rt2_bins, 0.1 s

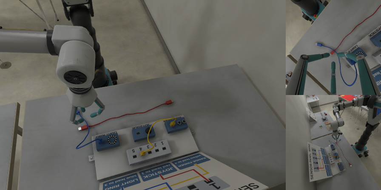R 541 -107 920, -8 -11 -99, 98 17 -10, 30, tips 0 -21 199, 18 11 199, -18 11 199. Camera 850 -62 1503, -46 28 -84, 39 92 9

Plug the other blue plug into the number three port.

0 123 125 123 126 141 132 212 128 128 128 128 128 128 128 128 128
